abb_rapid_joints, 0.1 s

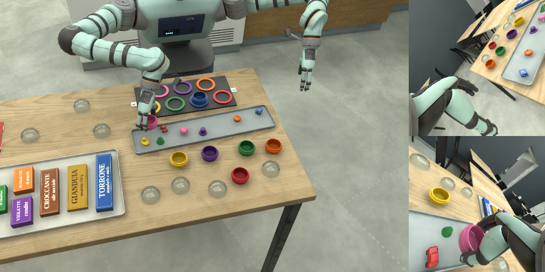R joints 117 66 -81 104 -151 114 -119, 634 -205 871, 1 0 -100, 81 -58 1, 46, tips 13 8 105, 18 68 105, 3 65 106. L joints 110 99 -72 104 117 -74 39, 599 340 931, 0 0 -100, -96 27 0, 71, tips 13 3 105, 17 -81 106, 3 -81 105. Torso joints 76. Base. Camera 1516 -266 1822, -63 18 -76, 24 97 3
T_ROB_R: MoveAbsJ [116.5,66.3,-80.7,104.2,-151.0,114.0,-118.9], vmax, fine, tool0;
T_ROB_R: g_MoveTo 45.6;
T_ROB_R: Set_thumb [13.1,8.3,104.7];
T_ROB_R: Set_index [18.2,67.6,105.4];
T_ROB_R: Set_middle [3.3,65.3,105.7];
T_ROB_L: MoveAbsJ [109.6,98.9,-71.7,104.0,117.0,-73.6,39.2], vmax, fine, tool0;
T_ROB_L: g_MoveTo 71.1;
T_ROB_L: Set_thumb [12.7,2.8,104.7];
T_ROB_L: Set_index [17.5,-80.7,105.6];
T_ROB_L: Set_middle [3.0,-81.2,105.4];
Set_torso [76.0];
Set_base [0.0,0.0,0.0];

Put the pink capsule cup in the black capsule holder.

T_ROB_R: MoveAbsJ [121.5,67.0,-84.4,113.5,-149.3,121.5,-110.7], vmax, fine, tool0;
T_ROB_R: g_MoveTo 30.7;
T_ROB_R: Set_thumb [13.7,17.0,104.5];
T_ROB_R: Set_index [18.0,61.8,105.0];
T_ROB_R: Set_middle [3.4,61.9,105.1];
T_ROB_L: MoveAbsJ [112.6,99.1,-75.1,104.1,117.1,-72.9,39.0], vmax, fine, tool0;
T_ROB_L: g_MoveTo 71.6;
T_ROB_L: Set_thumb [12.7,3.4,104.6];
T_ROB_L: Set_index [17.4,-80.9,105.5];
T_ROB_L: Set_middle [3.0,-81.7,105.3];
Set_base [-0.2,0.0,0.0];
